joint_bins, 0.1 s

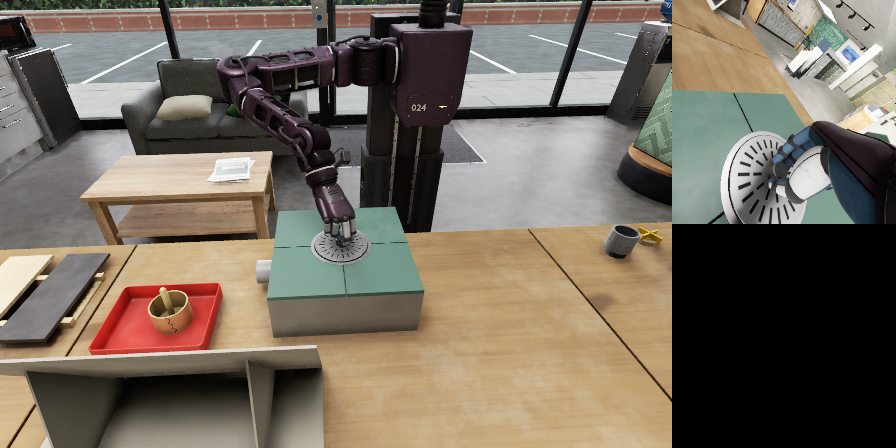R joints 83 80 -102 123 61 -40 29, 433 -258 116, 1 0 -100, 90 43 1, 14, tips 12 25 104, 20 51 106, 4 51 106, -8 36 47, -18 35 43. Torso joints 730. Base. Camera 1027 -313 567, -82 6 -57, 8 100 -1

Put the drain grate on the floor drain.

127 128 128 128 127 129 128 1 128 128 128 128 128 128 128 128 128 128 128 128 128 128 128 128 128 128 128
